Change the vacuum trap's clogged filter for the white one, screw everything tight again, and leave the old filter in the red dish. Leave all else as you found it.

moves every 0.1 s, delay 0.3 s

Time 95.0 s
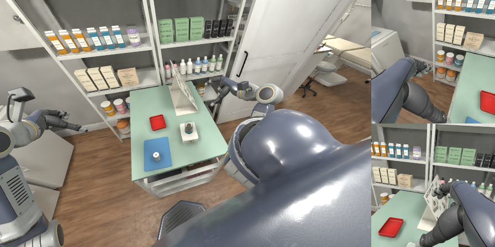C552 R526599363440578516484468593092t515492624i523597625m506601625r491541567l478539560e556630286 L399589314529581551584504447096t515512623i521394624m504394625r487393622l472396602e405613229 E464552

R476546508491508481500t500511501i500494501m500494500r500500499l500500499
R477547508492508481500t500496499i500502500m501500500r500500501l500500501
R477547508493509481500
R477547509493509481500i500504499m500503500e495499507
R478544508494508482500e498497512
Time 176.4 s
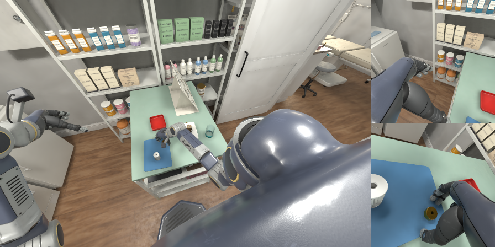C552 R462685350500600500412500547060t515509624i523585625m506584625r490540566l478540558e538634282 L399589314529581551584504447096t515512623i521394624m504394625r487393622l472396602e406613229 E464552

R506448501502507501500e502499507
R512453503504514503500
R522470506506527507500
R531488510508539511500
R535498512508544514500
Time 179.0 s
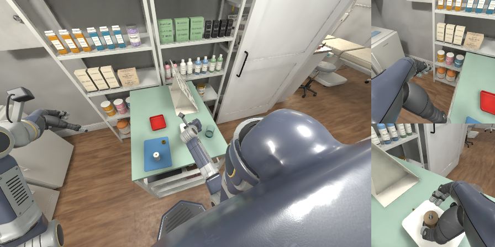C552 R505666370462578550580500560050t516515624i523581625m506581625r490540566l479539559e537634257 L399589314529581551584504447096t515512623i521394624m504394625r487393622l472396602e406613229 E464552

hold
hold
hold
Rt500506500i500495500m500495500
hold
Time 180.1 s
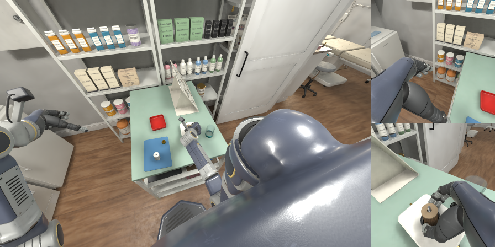C552 R506671370463578551581500559038t515520624i523573625m506573625r490540567l479539559e537634257 L399589314529581551584504447096t515512623i521394624m504394625r487393622l472396602e406613229 E464552

Rt500503500i500496500m500496500
Ri500496500m500496500
Rt500503500i500496500m500496500
Rt500498500i500501500m500496500
Rt500502500i500499500m500499500r500500499
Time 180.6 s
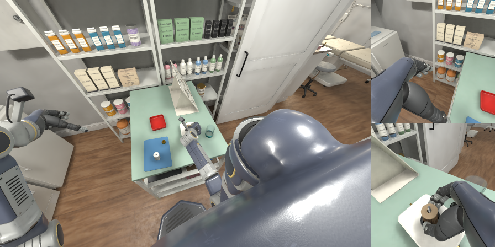C552 R506671370463578551581500559029t515523624i523567625m506566625r490540567l479539559e537634257 L399589314529581551584504447096t515512623i521394624m504394625r487393622l472396602e406613229 E464552

R500500499t501508499i500496499m500498499r500500497l500500498
Rt501512498i500494499m500496498
Rt501508498i500496499r500500497l501500497
Rt500509498i499494498m500494498r500500497
R501493499r500500497l501501497
R500482499t500510498r500500497
R500472499t501510498i499494499r500500497l500500498
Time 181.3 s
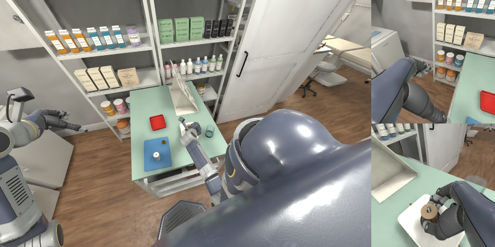C552 R506671370463578551581500559026t515525624i524566625m506566625r490540563l479539557e537634257 L399589314529581551584504447096t515512623i521394624m504394625r487393622l472396602e406613229 E464552

R500465499r500501497l500500498
R497464500500499500500t501511498l500500498
R491466503500498500500r500501498l500501498
R479475508500496500500t502513497i499493498m500493498
R465489513499494499500t502514497r499501498l500501499
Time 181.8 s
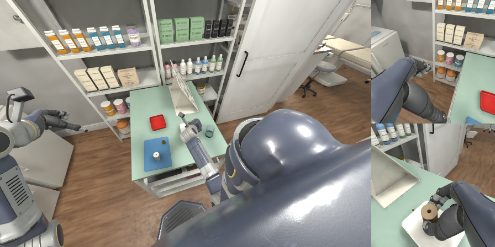C552 R506658370463578551581500559026t515525624i524566625m506566625r490540559l479540553e538635259 L399589314529581551584504447096t515512623i521394624m504394625r487393622l472396602e406613229 E464552

R455499517499493499500l500501499e504497547
R452503518500492500500r500501499e502494548
R455507517500492500500r500502499
R454511516499491500500
R455515515499492500500
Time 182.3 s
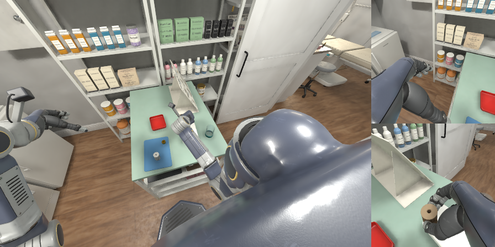C552 R488651376459579546574500567025t515525624i523566625m506565625r490542556l478541551e539634280 L399589314529581551585504447096t515512623i521394624m504394625r487393622l472396602e406613229 E464552

R457520515500493500500
R458523515500492500500
R460524514499492500500
R466522511499494500500
R475517508500496500500
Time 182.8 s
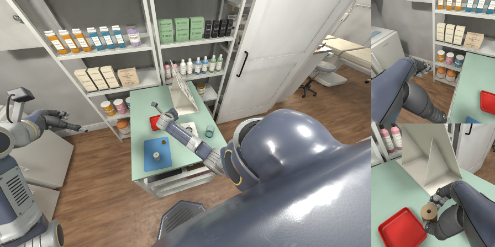C552 R462660385453579539564500577025t515525624i523566625m506565625r490543556l478542551e531628299 L399589314529581551585504447096t515512623i521394624m504394625r487393622l472396602e406613229 E464552

R485510504500497500500
R495504501
R500500499
hold
hold
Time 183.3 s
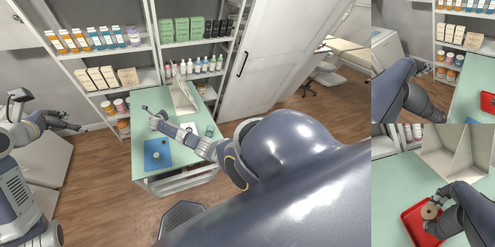C552 R448669390451580534556500583025t515525624i523566625m506565625r490543556l478542551e523623306 L399589314529581551585504447096t515512623i521394624m504394625r487393622l472396602e406613229 E464552

R500509503
R498519506
R498521506
R499519505
R500515502
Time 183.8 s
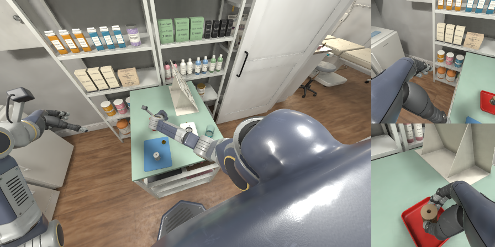C552 R447672391451580534556500583025t515525624i523566625m506565625r490543556l478542551e521622307 L399589314529581551584504447096t515512623i521394624m504394625r487393622l472396602e406613229 E464552

R500508500
R501503499
hold
hold
hold
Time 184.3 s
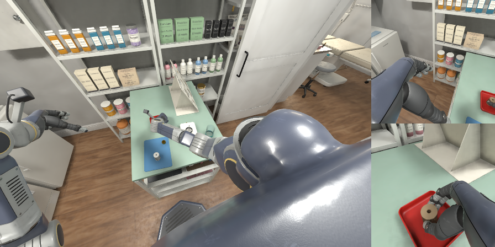C552 R446680393450580534556500583025t515525624i524566625m506565625r490543556l478542551e518620308 L399589314529581551584504447096t515512623i521394624m504394625r487393622l472396602e406613229 E464552

Rt501507498i500496499m500497499
Rt499500500i500499500m500499500
Rt500499500i500502500m500502500
Rt500498500i500503500m500503500
Rt500497500i500504500m500504500
Rt500492500i500508500m500509500r500499502l500499501
Rt500485500i500516500m500517500r500496503l501497503
R501498499t500488500r500499505l501498505
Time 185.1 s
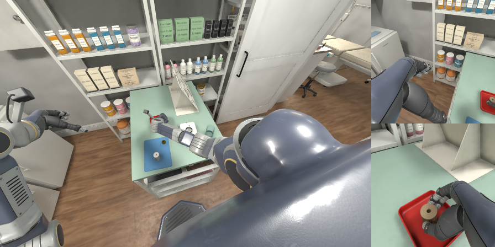C552 R447681393451580534556500583030t516522624i524568625m506567625r490543556l478542551e518620308 L399589314529581551584504447096t515512623i521394624m504394625r487393622l472396602e406613229 E464552

Rr500499504
Rr500501505l500500502
Rr500499505l500500502
hold
Rr500500502l500500502
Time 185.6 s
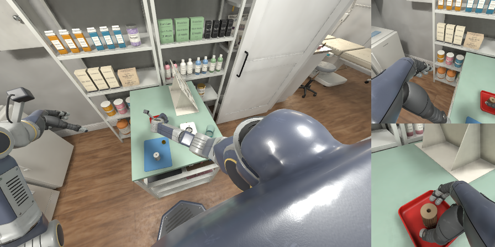C552 R447681393450580534556500583061t515508624i524584625m506585625r490541561l479539556e518620308 L399589314529581551584504447096t515512623i521394624m504394625r487393622l472396602e406613229 E464552

R501498499r500500501
R502491498l501500502e504499503
R503481496
R505469493501500500500
R507458489501499500500
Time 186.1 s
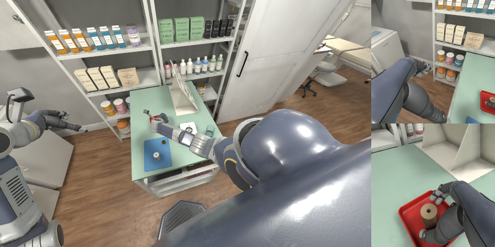C552 R447678392451580534556500583062t515508624i524585625m506585625r490540566l479539559e519620308 L399589314529581551584504447096t515512623i521394624m504394625r487393622l472396602e406613229 E464552

R507458480504494497500
R507467467510487492500
R506479457515481487500
R505489451518476484500e528519458
R504496448517474482500
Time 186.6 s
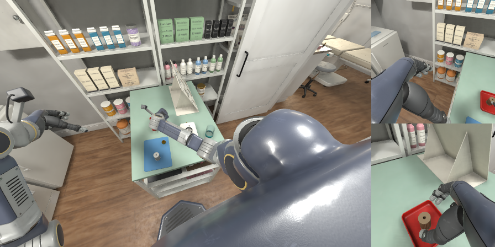C552 R450660383452580535548491587062t515508624i524585625m506585625r490540566l479539559e530627301 L399589314529581551584504447096t515512623i521394624m504394625r487393622l472396602e406613229 E464552

R503499446514473480500
R503502449510472479500
R502504454505473480500
R502505458501475480500
R503507459497474479500
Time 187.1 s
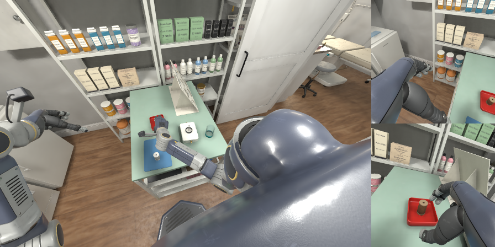C552 R453658356463585536493458591062t515508624i524585625m506585625r490540566l479539559e540635271 L399588314529581551584504447096t515512623i521394624m504394625r487393622l472396602e406613229 E464552

R503510459492472478500
R502512459489471479500
R503512461488472481500
R503509468489477485500
R502507477491484490500
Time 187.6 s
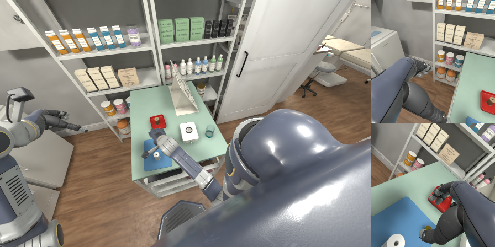C552 R455663333485598515437479575062t515508624i524585625m506585625r490540566l479539559e539635258 L399589314529581551584504447096t515512623i521394624m504394625r487393622l472396602e406613230 E464552

R502504488495491494500
R502501496
hold
hold
R499510501t500505500i500496500m500496500
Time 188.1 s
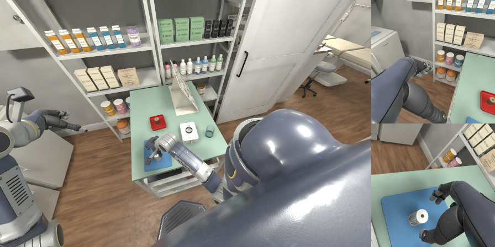C552 R457666322500600500418500557062t515508624i524585625m506585625r490540566l479539559e540635264 L399589314529581551584504447096t515512623i521394624m504394625r487393622l472396602e406613229 E464552

R498520502t500506500i500495500m500495500
R499523501t500501500i500499500m500499500
R499523500t500505500i500498500m500498500r500500499
R500520500t499502500r499500500
R501515499500500501500t500505500i500497500m500497500r500500499
